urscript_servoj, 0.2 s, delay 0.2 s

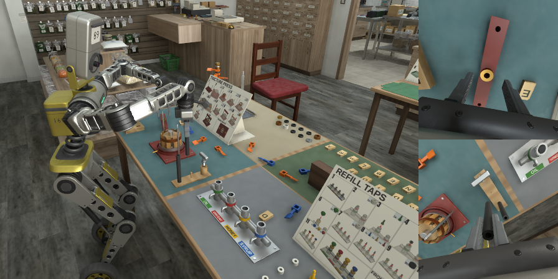R joints 115 46 -101 86 -73 98 -140, 482 -253 229, 0 0 -100, -1 -100 0, 16. L joints 102 73 -111 113 -90 81 -48, 386 339 61, 0 0 -100, 100 6 0, 56. Torso joints 347. Base. Camera 405 -1390 817, 13 87 -48, 99 -15 0
servoj([2.0097, 0.7979, -1.7693, 1.5062, -1.2736, 1.7101, -2.4359]) # right
rq_move(217) # right
servoj([1.7882, 1.2812, -1.9294, 1.9701, -1.5705, 1.4093, -0.8359]) # left
rq_move(125) # left
set_torso([0.347])
set_base([0.000, 0.000, 0.0000])

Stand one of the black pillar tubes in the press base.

servoj([2.1114, 0.6569, -1.7145, 1.4959, -1.1480, 1.7952, -2.2785]) # right
rq_move(231) # right
servoj([1.7926, 1.2830, -1.9269, 1.9716, -1.5677, 1.4144, -0.8365]) # left
set_torso([0.346])
set_base([0.000, 0.000, 0.0002])
